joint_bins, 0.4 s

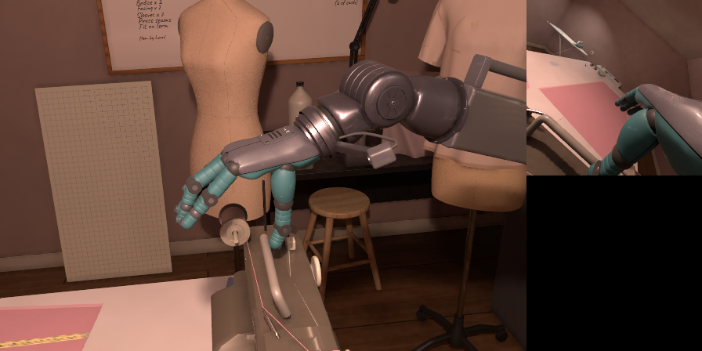R joints -12 109 171 -2 -47 2, 831 173 356, 41 8 -91, 90 16 42, 93, tips 15 -10 122, 21 103 119, 4 105 123, -13 105 119, -28 102 98. Torso joints 680. Camera 841 694 647, -9 -91 -40, -99 11 -4

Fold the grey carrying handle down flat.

130 123 142 130 133 126 255 128 128 128 128 128 128 128 128 128 128 128 128 128 128 128 128
